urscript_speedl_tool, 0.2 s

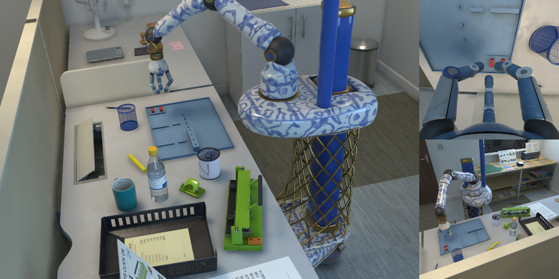R -278 961 1946, 2 100 -1, -97 2 26, 23, tips 0 -19 146, 17 10 147, -17 10 146. Base. Camera 1106, -3 54 84, 100 6 0

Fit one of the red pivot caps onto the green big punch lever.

speedl(in_tool([-0.093, 0.088, 0.115, -0.01, -0.02, 0.03]), a=5)
rq_move(213)
set_thumb([0.000, 0.000, 0.000])
set_index([0.000, 0.000, 0.000])
set_middle([0.000, 0.000, 0.000])
set_base([0.000, 0.000, 0.00])
